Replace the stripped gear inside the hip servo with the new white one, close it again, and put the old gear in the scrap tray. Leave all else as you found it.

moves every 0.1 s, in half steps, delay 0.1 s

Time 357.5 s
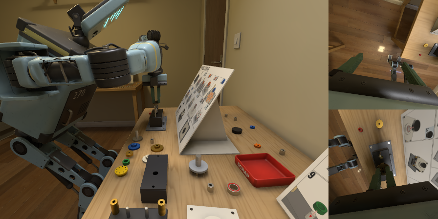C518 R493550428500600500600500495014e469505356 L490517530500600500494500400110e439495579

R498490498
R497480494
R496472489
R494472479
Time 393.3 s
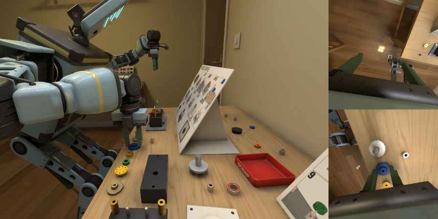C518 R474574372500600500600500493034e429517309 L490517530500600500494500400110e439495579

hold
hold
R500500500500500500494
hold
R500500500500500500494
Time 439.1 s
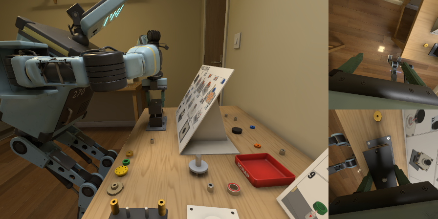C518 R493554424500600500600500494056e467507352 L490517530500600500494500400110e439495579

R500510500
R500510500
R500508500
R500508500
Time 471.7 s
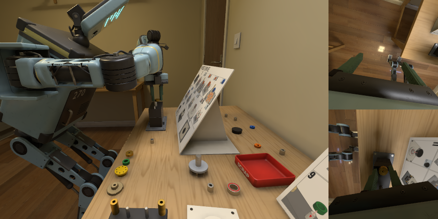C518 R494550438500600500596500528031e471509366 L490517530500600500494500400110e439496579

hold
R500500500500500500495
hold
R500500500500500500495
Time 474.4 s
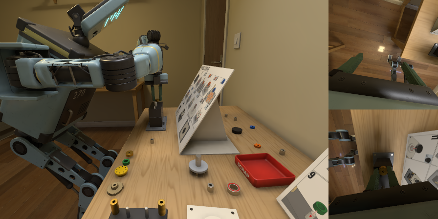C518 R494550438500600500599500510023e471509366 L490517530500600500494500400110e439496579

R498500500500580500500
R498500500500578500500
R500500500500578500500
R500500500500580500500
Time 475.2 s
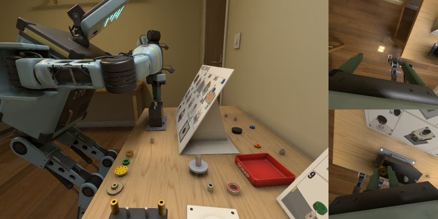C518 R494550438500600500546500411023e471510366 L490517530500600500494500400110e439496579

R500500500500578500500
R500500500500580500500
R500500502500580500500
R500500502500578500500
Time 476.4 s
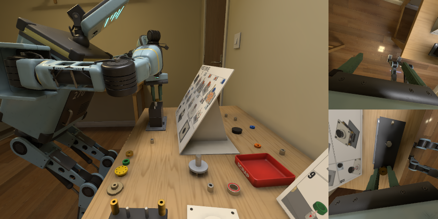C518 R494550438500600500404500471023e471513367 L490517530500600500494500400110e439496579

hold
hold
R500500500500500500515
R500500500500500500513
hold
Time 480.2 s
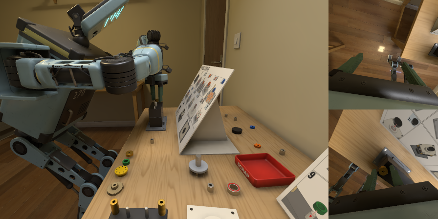C518 R494550438499600501581501442036e471511366 L490517530500600500494500400110e439496579

R500500500500438500500
R500500500500438498500
R500500500500440500500
R500500500500440500500
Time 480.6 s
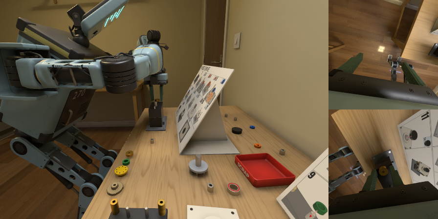C518 R494550438500600500599500485036e471510366 L490517530500600500494500400110e439496579

R502500500500438500500
R500500500500444500500
R500500500500468500500
hold
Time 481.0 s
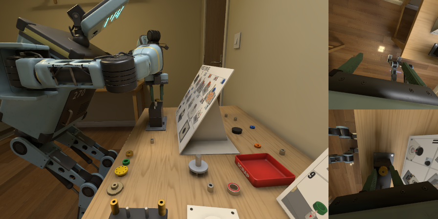C518 R494550438499600500596501527036e471510366 L490517530500600500494500400110e439496579

hold
R500500500500500500500
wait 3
R500500500500500500495
hold
R500500500500500500495
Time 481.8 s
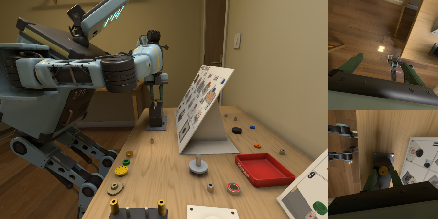C518 R494550438500600500596500528031e471510366 L490517530500600500494500400110e439496579

hold
R500500500500500500495
hold
R500500500500500500495
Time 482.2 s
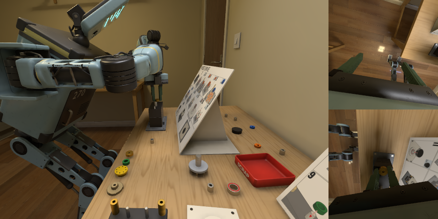C518 R494550438500600500596500528024e471510366 L490517530500600500494500400110e439496579

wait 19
R500500500500508500500
R500500500500536500500
R500500500500564500500
R500500500500578500500
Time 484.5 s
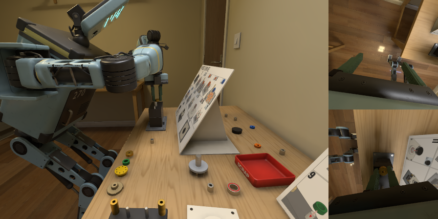C518 R494550438500600500599500517023e471510366 L490517530500600500494500400110e439496579

R500500500500580500500
R500500500500580500500
R500500500500580500500
R500500500500578500500
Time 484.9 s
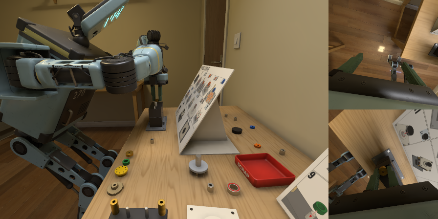C518 R494550438500600500591500459023e471511366 L490517530500600500494500400110e439496579

R500500500500578500500
R500500500500580500500
R500500500500580500500
R500500500500580500500
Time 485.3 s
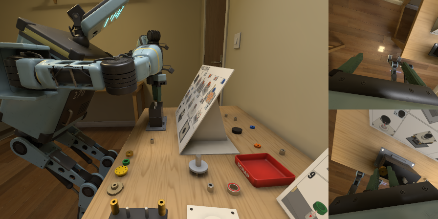C518 R494550438500600500546500411023e471512366 L490517530500600500494500400110e439496579

R500500500500580500500
R500500500500578500500
R500500500500578500500
R500500500500580500500
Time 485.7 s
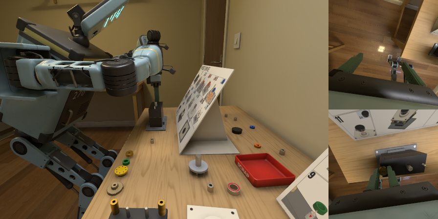C518 R494550438500600500488500401023e471513366 L490517530500600500494500400110e439496579

R500500500500580500500
R500500500500580500500
R500500500500578500500
R500500500500578500500
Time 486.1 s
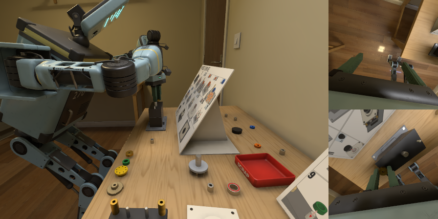C518 R494551438500600500440500420023e471513366 L490517530500600500494500400110e439496579

R500500500500580500500
R500500500500572500500
R500500500500542500500
R500500500500514500500
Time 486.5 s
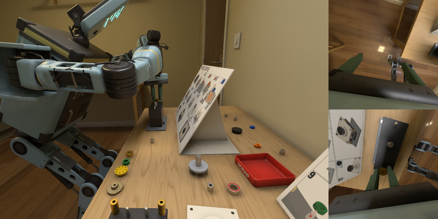C518 R494551438500600500406500466023e471514367 L490517530500600500494500400110e439496579

hold
hold
R500500500500500500514
hold
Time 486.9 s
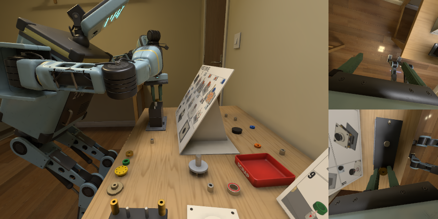C518 R494551438500600500404500472023e471515367 L490517530500600500494500400110e439496579

hold
hold
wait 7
R500500500500494500500
R500500500500472500500
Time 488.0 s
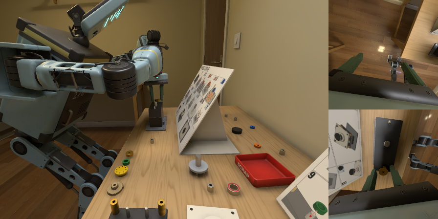C518 R494551438500600500404500471037e471515367 L490517530500600500494500400110e439496579

R500500500500450500500
R500500500500440500500
R500500500500438500500
R500500500500438500500
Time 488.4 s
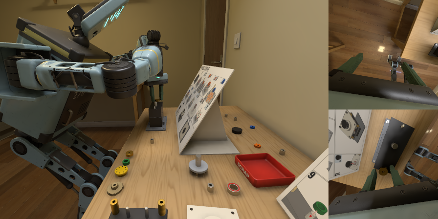C518 R494551438500600500418500443037e471514367 L490517530500600500494500400110e439496579

R500500500500438500500
R500500500500438500500
R500500500500440500500
R500500500500440500500
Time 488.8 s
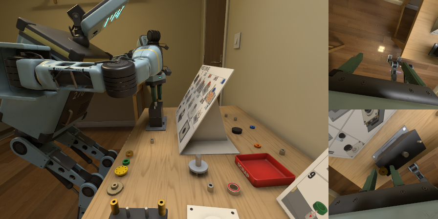C518 R494551438500600500452500412037e471513366 L490517530500600500494500400110e439496579

R500500500500438500500
R500500500500438500500
R500500500500440500500
R500500502500440500500
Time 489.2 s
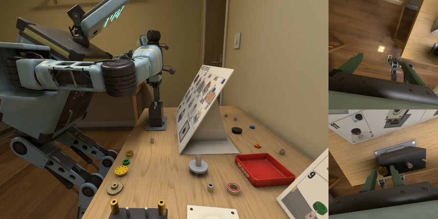C518 R494551438500600500497500400037e471513366 L490517530500600500494500400110e439496579

R500500502500438500500
R500500500502438500500
R500500500502438500500
R500500498500438500500
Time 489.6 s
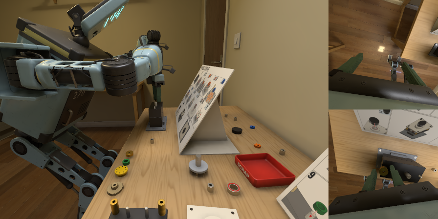C518 R494551439500600501542501409037e471512366 L490517530500600500494500400110e439496579

R498500500500438500500
R500500500500440500500
R500500500500440500500
R500500500500438500500
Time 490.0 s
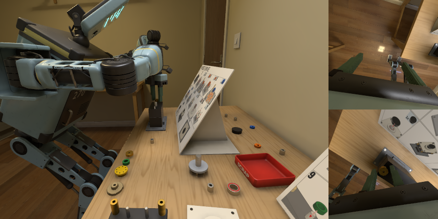C518 R494551438500600501581501442037e471512366 L490517530500600500494500400110e439496579

R500500500500438500500
R500500500500438500500
R500500500500440500500
R500500500500440500500
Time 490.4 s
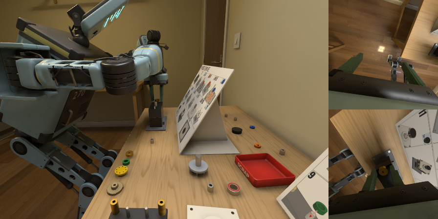C518 R494551438499600500598501479037e471511366 L490517530500600500494500400110e439496579

R500500500500438500500
R500500500500444500500
R500500500500468500500
R500500500500490500500
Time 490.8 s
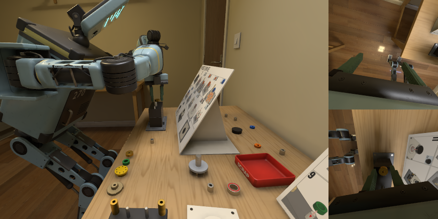C518 R494551438499600500597501524037e471511366 L490517530500600500494500400110e439496579

hold
hold
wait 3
R500500500500500500495
hold
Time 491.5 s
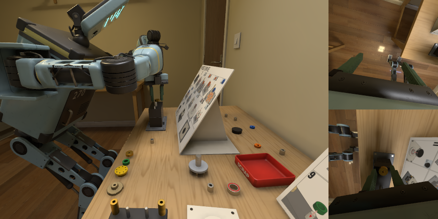C518 R494551438499600500596501528036e471511366 L490517530500600500494500400110e439496579

R500500500500500500495
hold
R500500500500500500495
hold
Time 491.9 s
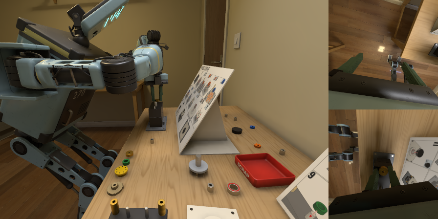C518 R494551438499600500596501528027e471511366 L490517530500600500494500400110e439496579

R500500500500500500495
hold
hold
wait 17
R500500500500506500500
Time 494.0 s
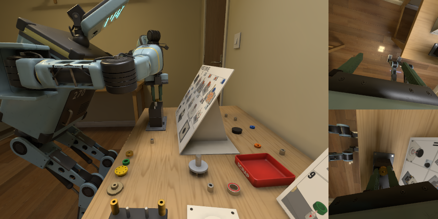C518 R494551438499600500596501528023e471511366 L490517530500600500494500400110e439496579

R500500500500536500500
R500500500500566500500
R500500500500578500500
R500500500500578500500
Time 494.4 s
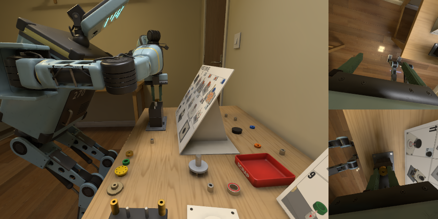C518 R494551438499600500600501495023e471511366 L490517530500600500494500400110e439496579

R500500500500578500500
R500500500500580500500
R500500500500580500500
R500500500500580500500
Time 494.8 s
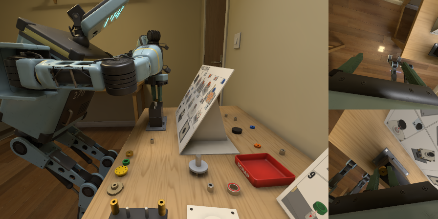C518 R494551438500600501580501440023e471512366 L490517530500600500494500400110e439496579

R500500500500578500500
R500500500500578500500
R500500500500580500500
R500500500500580500500
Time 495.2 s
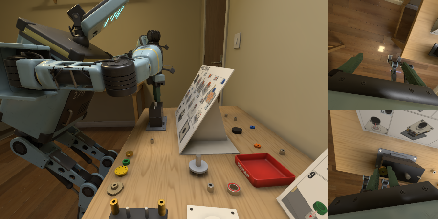C518 R494551438500600501532501405023e471513366 L490517530500600500494500400110e439496579

R500500500500580500500
R500500500500580500500
R500500500500578500500
R500500500500578500500
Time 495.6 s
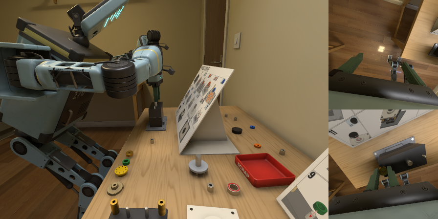C518 R494551438500600501473501404023e471514366 L490517530500600500494500400110e439496579

R500500500500580500500
R500500500500580500500
R500500500500580500500
R500500500500578500500
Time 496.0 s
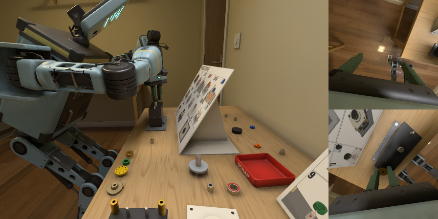C518 R494551438501600500424501436023e471515367 L490517530500600500494500400110e439496579

R500500500500572500500
R500500500500544500500
hold
hold
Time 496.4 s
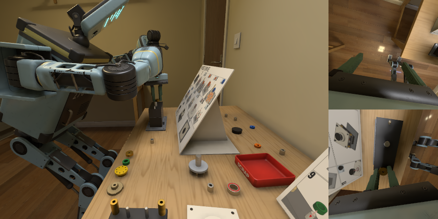C518 R494551438501600500404501472023e471516367 L490517530500600500494500400110e439496579

R500500500500500500515
R500500500500500500513
hold
hold
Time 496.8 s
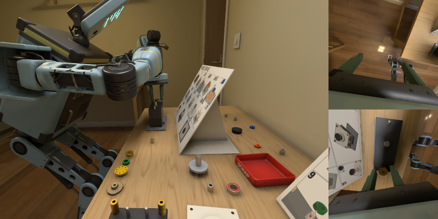C518 R494551438501600500404501472036e471516367 L490517530500600500494500400110e439496579

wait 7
R500500500500494500500
R500500500500472500500
R500500500500450500500
R500500500500440500500
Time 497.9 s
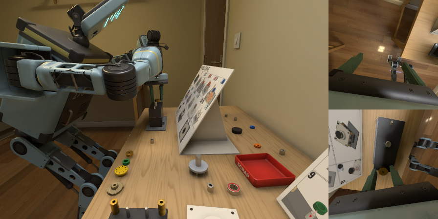C518 R494551438501600500407501463036e471516367 L490517530500600500494500400110e439496579

R500500500500438500500
R500500500500438500500
R500500502500438500500
R500500502500438500500
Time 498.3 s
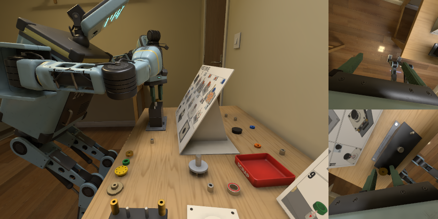C518 R494551438501600500433501426036e471515367 L490517530500600500494500400110e439496579

R500500500500440500500
R500500500500440500500
R500500500500438500500
R500500500500438500500
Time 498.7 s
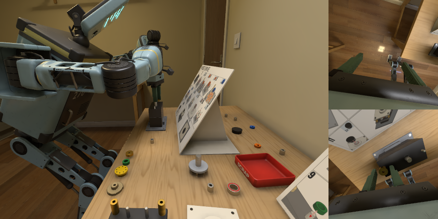C518 R494551438500600500473501404036e471514367 L490517530500600500494500400110e439496579

R500500500502438500500
R500500500502438500500
R500500500500440500500
R500500502500440500500
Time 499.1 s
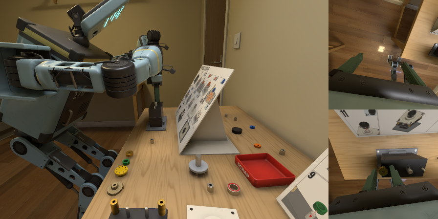C518 R494551438500600501520501402036e471513366 L490517530500600500494500400110e439496579

R500500502500438500500
R500500500500438500500
R500500500500438500500
R500500500500440500500
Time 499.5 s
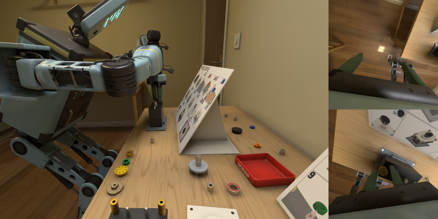C518 R494551439500600501561501421036e471513366 L490517530500600500494500400110e439496579

R500500500500440500500
R500500498500438500500
R500500498500438500500
R500500500500438500500
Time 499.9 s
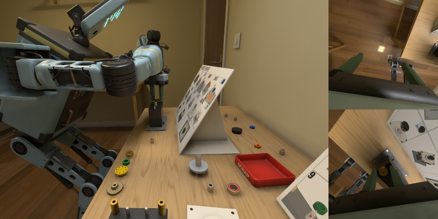C518 R494551438499600501590501457036e471512366 L490517530500600500494500400110e439496579

R500500500502438500500
R500500500502440500500
R500500498500440500500
R500498500500444500500
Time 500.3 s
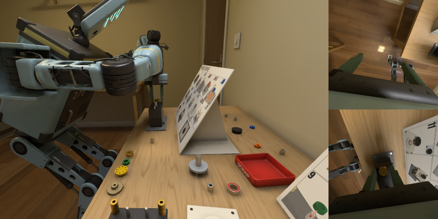C518 R494551438499600501600501502036e471512366 L490517530500600500494500400110e439496579

R500498500500466500500
R500500500
hold
hold
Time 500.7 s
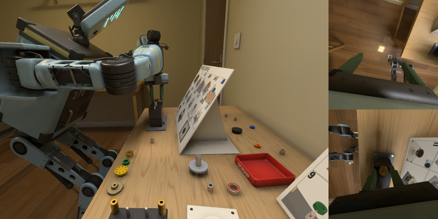C518 R494551438499600501596501528036e471511366 L490517530500600500494500400110e439496579

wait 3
R500500500500500500495
hold
R500500500500500500495
hold
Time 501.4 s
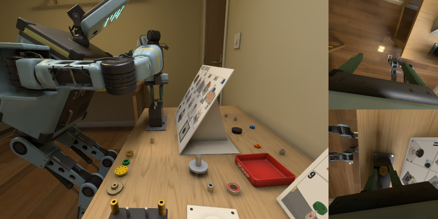C518 R494551438499600501596501528031e471511366 L490517530500600500494500400110e439496579

R500500500500500500495
hold
R498500500500500500495
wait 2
R500500500
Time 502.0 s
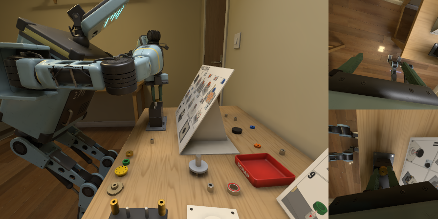C518 R494551438499600501596501528023e471511366 L490517530500600500494500400110e439496579

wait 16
R500500500500508500500
R500500500500536500500
R500500500500564500500
R500500500500578500500
